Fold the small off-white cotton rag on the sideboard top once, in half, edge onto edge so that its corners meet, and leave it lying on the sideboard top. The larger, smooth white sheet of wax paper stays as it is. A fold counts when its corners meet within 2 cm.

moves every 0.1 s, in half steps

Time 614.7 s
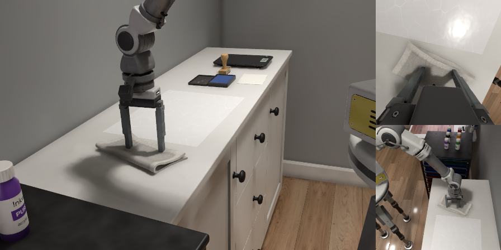C522 R468599456500600501595500469070e523477426

R494502501500500500506
R494502501
R495502503
hold
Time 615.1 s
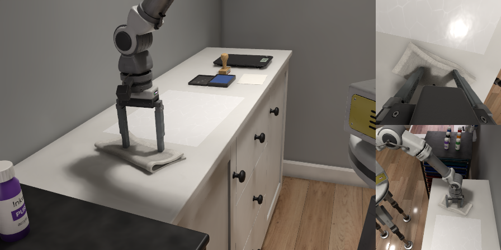C522 R467599456500600501595500469075e523478426

hold
hold
R500486500498500501500
R500468500497500499500
R500448512
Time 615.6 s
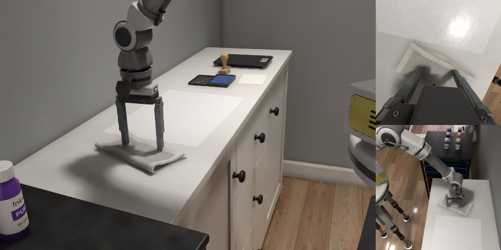C522 R467596456500600500595500469076e523476426

R500436528500500500504
R499430557
R500432579
R500442598
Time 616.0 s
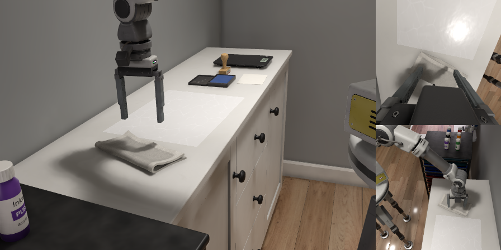C522 R467583467500600500595500469080e527471430

R499454600
R499470589
R500482570
R501492537
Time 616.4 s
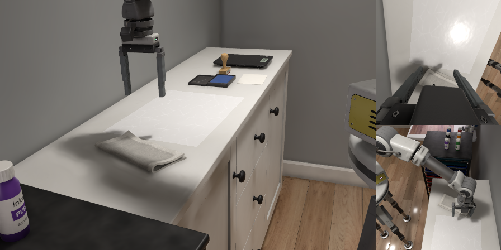C522 R467575485500600499595500469080e530476439

R500498512
hold
hold
R500500500
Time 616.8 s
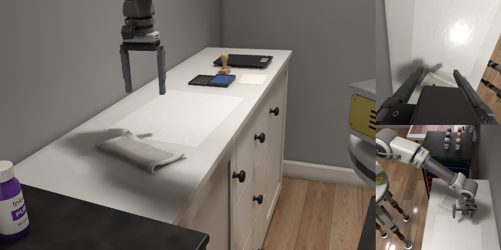C522 R467575486500600500595500469080e530477440

hold
hold
hold
hold
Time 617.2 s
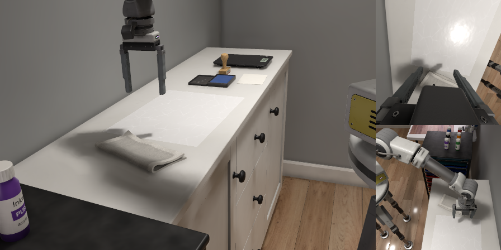C522 R467575486500600500595500469080e530477440

done
